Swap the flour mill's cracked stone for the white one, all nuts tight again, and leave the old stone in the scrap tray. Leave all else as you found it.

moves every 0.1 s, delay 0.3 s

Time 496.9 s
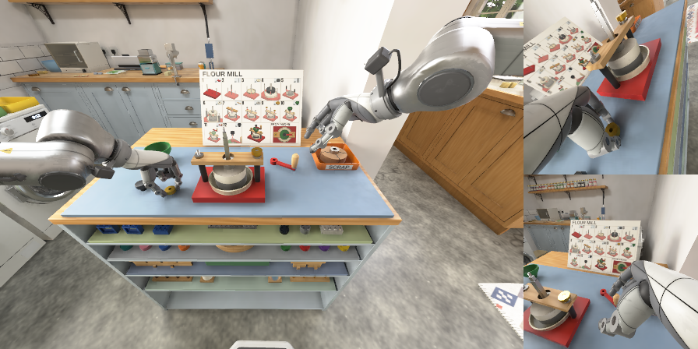C539 R530550346442581501502500600028t514520634i517581635m506547580r489544571e634505277 L433589343499600499435499424011t516468634i517429636m507453570r489455561e356513264

L500492498t500489497m500499499
L501485498500499500500t500489497
L501477499500498500500t500489497
L502469500500496500500t500490497
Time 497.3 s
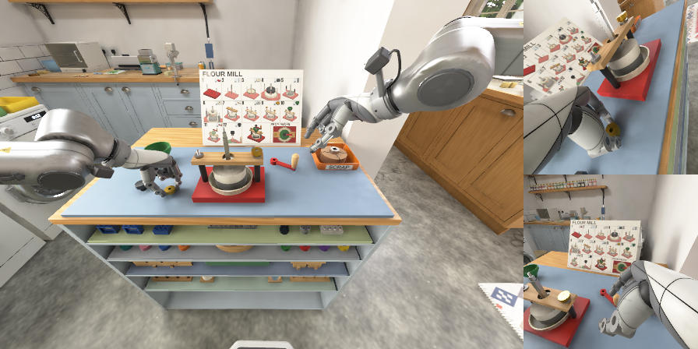C539 R530550346442581501502500600028t514520634i517581635m506547580r489544571e634505277 L433587343499600499435499424012t515468634i517429636m507452568r489453560e356513263

L503464500500492500500t500490497
L504461501500490500500t500490497i501511497
L504459501500488500500t500490498e506486499
L505460502500488500500t500490498
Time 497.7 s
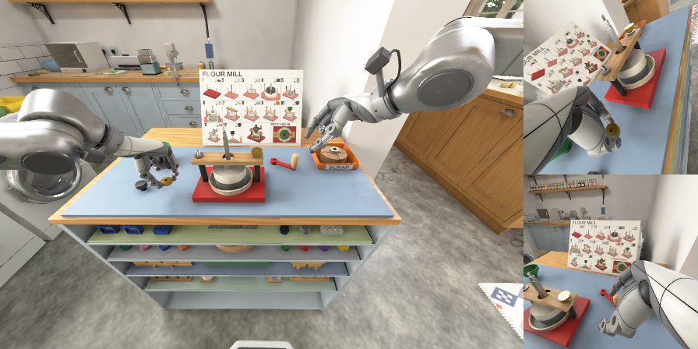C539 R530550346442581501502500600028t514520634i517581635m506547580r489544571e634505277 L434576343500600499440499420012t516468634i517429636m507451568r489453560e356511261

L507462502500487501500t500489497
L509468502500487501500t500489497
L510473502500486500500t500489497
L511481502500486500500t500490497
